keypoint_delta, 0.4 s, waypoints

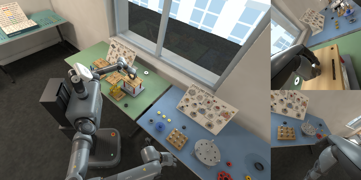R 192 903 196, 0 100 0, 100 0 5, 96, tips 17 -13 122, 29 106 123, 6 107 125, -18 107 121. L 0 1038 1000, 7 100 3, -98 6 20, 9, tips 17 -34 124, 25 -60 125, 6 -59 126, -14 -42 56. Base. Camera 1207, 2 78 63, 100 -3 0

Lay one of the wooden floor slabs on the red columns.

R500500500 L501499500476501505524498495t500516500i501484499m500485499r500502506 B500500500
